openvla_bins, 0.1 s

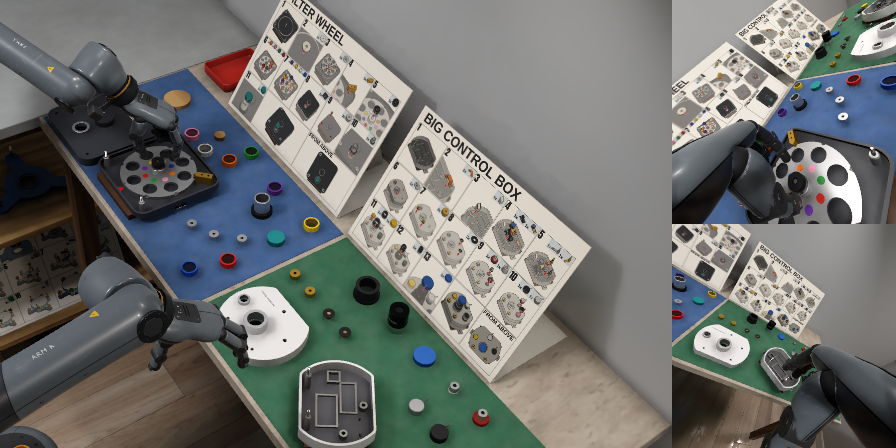R -203 188 1349, -8 70 71, 93 -20 30, 96, tips 17 -13 122, 29 106 123, 6 107 125, -18 107 121. L -352 -144 1845, -8 70 71, -99 -1 -10, 25, tips 17 -18 123, 26 -75 124, 6 -44 75, -13 -40 67. Base. Camera 2180, 8 -70 -71

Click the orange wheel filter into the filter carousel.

128 128 128 128 128 128 255 128 128 128 128 128 128 128 128 128 128 128 128 134 123 127 127 134 134 67 128 128 128 128 128 128 128 128 128 128 128 128 128 128 128
